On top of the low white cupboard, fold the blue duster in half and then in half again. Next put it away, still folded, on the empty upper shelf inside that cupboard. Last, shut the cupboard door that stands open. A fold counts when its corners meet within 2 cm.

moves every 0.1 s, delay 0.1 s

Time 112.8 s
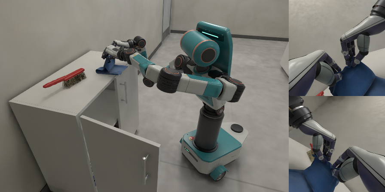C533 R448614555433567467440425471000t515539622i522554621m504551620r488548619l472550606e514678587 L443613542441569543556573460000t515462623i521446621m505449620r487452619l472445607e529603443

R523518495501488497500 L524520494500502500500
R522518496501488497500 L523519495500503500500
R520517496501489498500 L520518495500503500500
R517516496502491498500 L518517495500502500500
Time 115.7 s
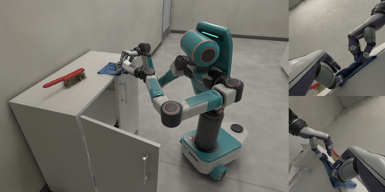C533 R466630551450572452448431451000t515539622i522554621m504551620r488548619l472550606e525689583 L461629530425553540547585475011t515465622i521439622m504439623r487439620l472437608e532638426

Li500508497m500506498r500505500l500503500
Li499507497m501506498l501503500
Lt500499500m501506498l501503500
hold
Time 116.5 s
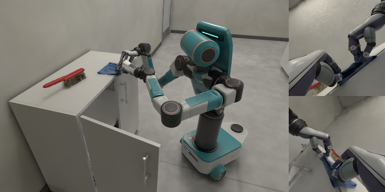C533 R466630551450572452448431451000t515539622i522554621m504551620r488548619l472550606e525689583 L461629530425553540547585475000t515463623i521448619m505449620r487445620l472443608e532638426

R493485500499511502500 L491485502498500497500e495474504
R488476502498514503500 L485476504498501496500e495458505
R482470504497514503500 L480471505498502496500e497443507
R478466505498515504500 L476465506499502497500e499442512
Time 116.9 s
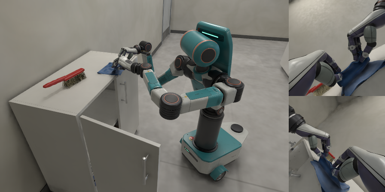C533 R462622551441569459442428461000t515539622i522554621m504551620r488548619l472550606e522686584 L456622531428557539551582473000t515463623i521448619m505449620r487445620l472443608e530627427

R476464505498516505500 L473463506499502498500e501455515
R473465506498516505500 L471464506500502500500e499470520
R471466507498516505500 L469466507501502501500
R469471506498515505500 L468473507501502503500
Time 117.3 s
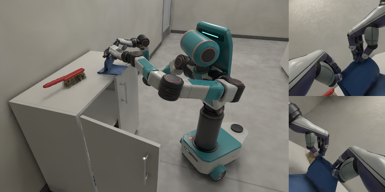C533 R450607555428564473440423477000t515539622i522554621m504551620r488548619l472550606e513675589 L444606534430559541551581470000t516463623i521448619m505449620r487445620l472443608e530607434

R470476506499514505500 L468477507502503504500
R471484506499513504500 L470485507502503503500
R473491505499512503500 L473492506502502503500
R478498504500510503500e494499492 L477499505502501503500
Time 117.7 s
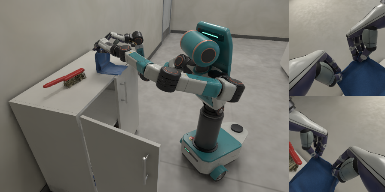C533 R436598558421560487441420491000t515539622i522554621m504551620r488548619l472550606e507665591 L430597538430555545547583470000t516463623i521448619m505449620r487445620l472443608e529603446

R483503503500509503500 L482503503501502502500
R489508503500506502500 L488507503
R494510501500503501500 L494509502
R498510501500502500500 L498511501
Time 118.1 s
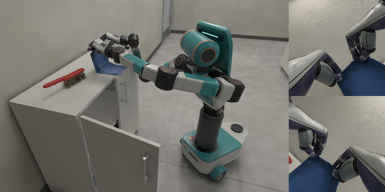C533 R429600560418557496443418498000t515539622i522554621m504551620r488548619l472550606e505666588 L423600539430553547544585470000t516463623i521448619m505449620r487445620l472443608e527606455

R500509500 L499510499501499501500
R501506500
L501501500
hold
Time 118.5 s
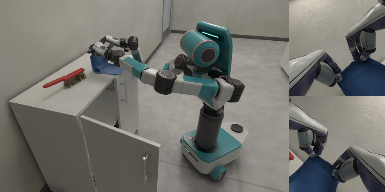C533 R429603560418557497443418498000t515539622i522554621m504551620r488548619l472550606e507670587 L422603539429552547544585471000t516463623i521448619m505449620r487445620l472443608e526611455

hold
L500500500
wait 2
R501506501500499500500 L501506500
R502513501500498500500 L502513500
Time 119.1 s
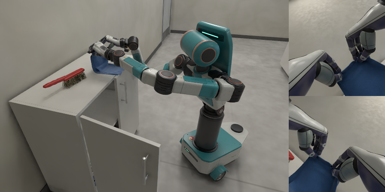C533 R429603560418557497443418498000t515539622i522554621m504551620r488548619l472550606e507670587 L422603539429552547544585471000t516463623i521448619m505449620r487445620l472443608e526611455

R506515500500496499500 L506515498499500499500
R512513499500494498500 L512513497499500498500
R518512497500491498500 L518512496499499498500e501504480
R521513496500489498500 L521513495499499498500
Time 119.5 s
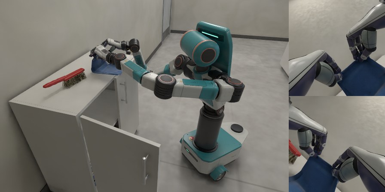C533 R432609559419559492442419495000t515539622i522554621m504551620r488548619l472550606e512675588 L425609539430554547545584470000t516463623i521448619m505449620r487445620l472443608e526616451

R524512495501488497500 L525512495498498497500
R527513495501487496500 L528513494497498496500
R528514495501486495500 L529515494498498497500
R528515494502486495500 L528516494499498498500
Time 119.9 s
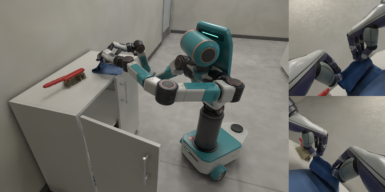C533 R442615557424562479440421483000t515539622i522554621m504551620r488548619l472550606e519680590 L436615536431558543549582469000t516463623i521448619m505449620r487445620l472443608e527617441

R527516495502486495500 L527516495499498498500e504505482
R526515495502487496500 L526515496499498498500e504503485
R523514496502487497500 L523515496499498498500e504508487
R521513497501486497500 L520515496499498499500
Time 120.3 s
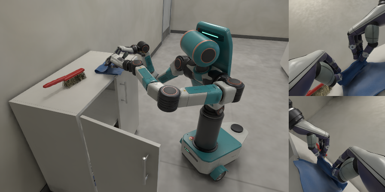C533 R455623554434567466440426469000t515539622i522554621m504551620r488548619l472550606e526684591 L448622533431560540552580470000t516463623i521449619m505449620r487445620l472443608e529621432

R518512497501487497500 L518512497499498500500
R515510497501488498500 L515510497500498500500
R512508498502490498500 L512508498
R509506499502493498500 L509507499
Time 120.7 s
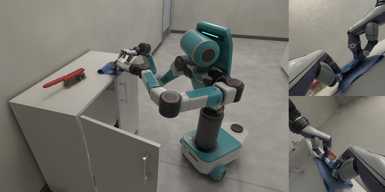C533 R463628552444570455446429456000t515539622i522554621m504551620r488548619l472550606e531687591 L456628531430561537554579471000t516463623i521449619m505449620r487445620l472443608e530626429

R506503499501496499500 L505503499
L502500500
hold
hold
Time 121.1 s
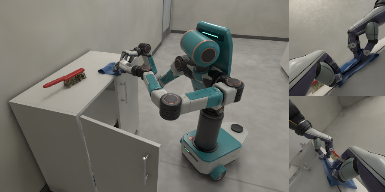C533 R466630551449572452448430451000t515539622i522554621m504551620r488548619l472550606e532688591 L458630531430561537554579472000t516463623i521449619m505449620r487445620l472443608e530628428

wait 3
R499500500
hold
hold
R501499500
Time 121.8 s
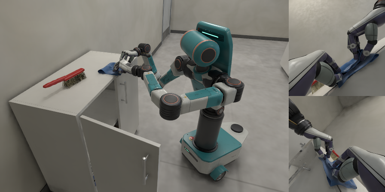C533 R466630551449572452447430451000t515539622i522554621m504551620r488548619l472550606e532688591 L458630531430561537554579472000t516463623i521449619m505449620r487445620l472443608e530628428

hold
Rt500498499i499505501m500509503r500510500l500509501 Lt499505499i501489504m499487504r500493500l500493500
R501498499t500494500i499509502m500514504r500513500l500513502 L500499501t499509499i501481505m499481504r500487500l501492500
R502497500t500490500i499512502m500516503r500514500l500514501 L500497501t499513498i500479503m499483502r501491499l500488500
R504496501t500489500i500510501m500511500r500513500l500510500 L502496500t500512500i500487501m500488500r500490499l500489500
R506495503t500489500i500511500m500509499r500508500l501511500 L505496499t500511500i500491499m500491499r500490500l501491499
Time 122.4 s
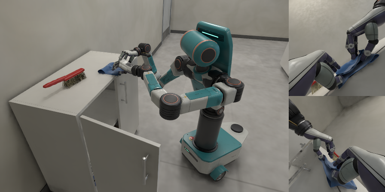C533 R466630551449572453447430451015t515533622i521563623m504564624r488560619l472562608e531687591 L458630531430561537554579472024t515471622i521431624m504432623r488434620l473434608e530628428

R508494505t500489500i500510500m500509500r500512500l500511499 L507496498t500510501i500492500m500491500r500488500l501491499
R509495507t500489500i500510500m500510500r500511500l501511499 L509496497t500509500i500494499r500491500l500492499e502493495
R511496508r500510500l500509499e500500500 L510496496t500508500l499493499e502493494
R512496511 L511495496t500504500
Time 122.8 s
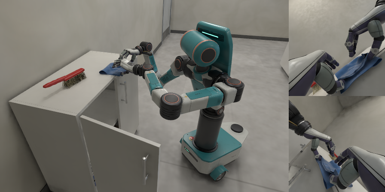C533 R469628553449572453448430451041t515520622i521576623m504576623r487574620l472576608e532687592 L461628530430561537554579472047t515483622i521421624m504421623r488422619l473422607e531626426

R513496513m500501500 L511495496t501500500r500499500
R511494513501502498500 L508495499499500498500t500498500
R506491512503504496500 L503498503497500495500
R502487513505507494500 L499500507496499493500e497477510
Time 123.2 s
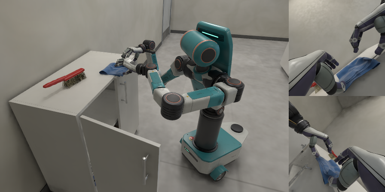C533 R474626558449572454446431452048t515516622i521579623m504579623r487579620l472581607e532686594 L465626529431562537555578471050t515486622i521420623m504421623r488420619l472418606e532624424

R501484516506509492500 L498501510495498490500e498463513
R499482517507510490500 L498500511494498488500e499460517
R495482515507510490500 L498500511494499488500e499468519
R491482511507510490500 L498501510495499490500e499478517
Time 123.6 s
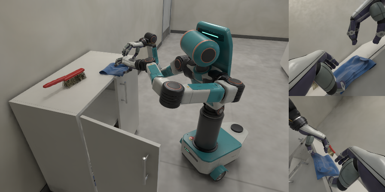C533 R475620565453582466433442454048t515516622i521579623m504579623r487579620l472581607e530673605 L464627533440574530566567467050t515485622i521420623m504421623r488420619l472418606e531610430

R489481509507510490500 L498500508496499492500e499484515
R489482507505509491500 L499499505498499495500e500490509
R491487505504508493500 L500499501499500498500
R494492504503505496500
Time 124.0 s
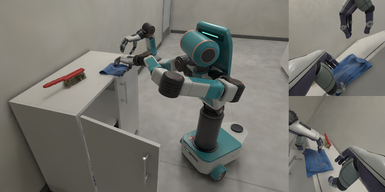C533 R471612570463591480418458460048t515516622i521579623m504579623r487579620l472581607e526654614 L464628536449582525574557464050t515485622i521420623m504421623r488420619l472418606e531603436

R498496502
hold
R501499500500500500500
hold
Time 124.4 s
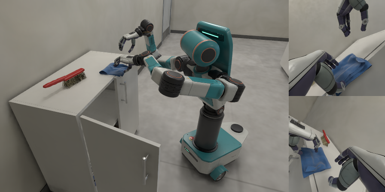C533 R469610571466593484415462463048t515516622i521579623m504579623r487579620l472581607e526649616 L464628536450583525574556464049t515485622i521420623m504421623r488420619l472418606e531603436

hold
L502504502498500497500t500503500i500497500m500496500r500497500l500497499
L504508503497500493500t500507500i500494500m500493500r500493500l500494498
L505509503496500492500t500508500i500493500m500492500r500492500l500493498
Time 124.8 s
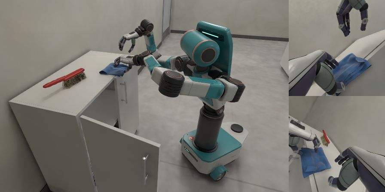C533 R469610571466593485415463463048t515516622i521579623m504579623r487579620l472581607e526649616 L464629536451584524575554463051t515485622i521419623m504420623r488419619l472417606e531602436

L504510502496499492500t500505500r500495500
L503511502497500494500
L501512502499500497500
L500511500
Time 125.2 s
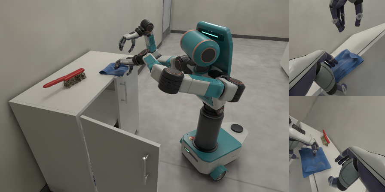C533 R469610572466593485415462463048t515516622i521579623m504579623r487579620l472581607e526649616 L466634537461590519581543461065t515493622i521412623m504412623r487412619l472411604e530601439

L501508500
hold
L500501500
L497501501
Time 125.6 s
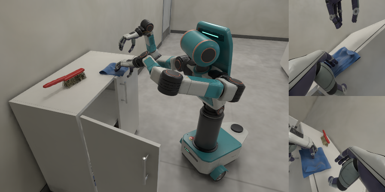C533 R469610571466593485415462463048t515516622i521579623m504579623r487579620l472581607e526649616 L466637537461590519581543461066t515493622i521412623m504411623r487412619l472411604e530603439

L494501502m501501500
L491501503
L490500503e499498507
L491500503
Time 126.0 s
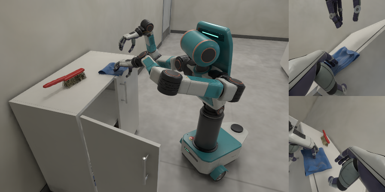C533 R469610571466593485415462463048t515516622i521579623m504579623r487579620l472581607e526649616 L464637538461590519581543461066t515493622i521412623m504412623r487412619l472411604e529604440

L494501503
L497501501
L499499500
L500492500m499501500
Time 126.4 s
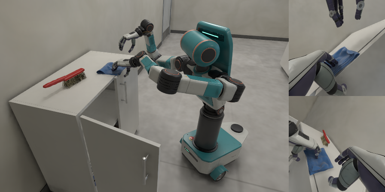C533 R469610571466593485415462463048t515516622i521579623m504579623r487579620l472581607e526649616 L461637539461590519581543461066t515493622i521412623m504412623r487412619l472411604e529603442

L500486500i499501500
L500489500
Li500500501m500499500
hold
